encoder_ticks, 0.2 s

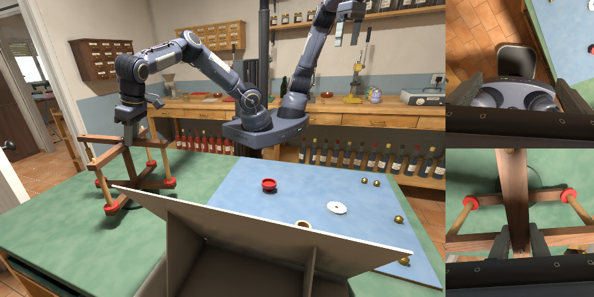R joints -60 -30 -114 68 -53 76 77, 84 -754 229, -19 -20 -96, 72 -70 0, 27. L joints -46 27 2 60 -15 108 45, 377 -8 469, 0 0 -100, 0 -100 0, 110. Torso joints 593. Base. Camera 766 -880 459, -74 53 -42, 61 79 -7
1363,1702,755,2822,1441,2914,2924,27,1528,2354,2072,2725,1877,3279,2559,110,593,0,0,2048

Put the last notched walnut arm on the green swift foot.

1371,1708,757,2839,1439,2891,2939,0,1528,2354,2072,2724,1877,3280,2559,110,593,0,0,2048
